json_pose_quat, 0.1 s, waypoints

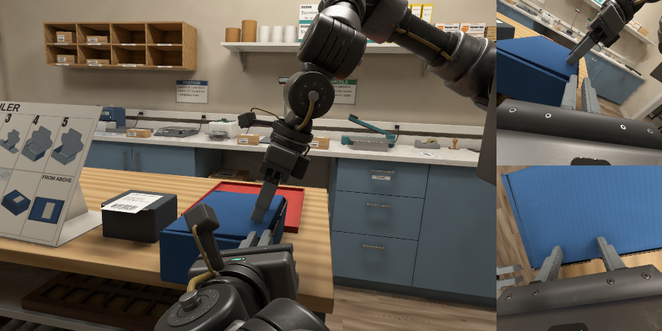R 534 12 107, 31 0 -95, 0 -100 0, 60. L 514 139 104, 0 -100 0, -97 0 24, 10. Base. Camera 446 566 298, 20 -96 -20, -98 -21 4
{"right": {"position": [0.534, 0.012, 0.107], "rotation": [0.000, -0.987, 0.002, -0.158], "gripper": 0.060}, "left": {"position": [0.514, 0.139, 0.104], "rotation": [0.558, 0.557, -0.435, 0.435], "gripper": 0.010}, "base": [0.000, 0.000, 0.000]}

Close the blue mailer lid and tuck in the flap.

{"right": {"position": [0.534, 0.012, 0.104], "rotation": [0.000, -0.988, 0.002, -0.157]}, "left": {"rotation": [0.557, 0.556, -0.436, 0.436]}, "base": [-0.001, 0.000, 0.000]}
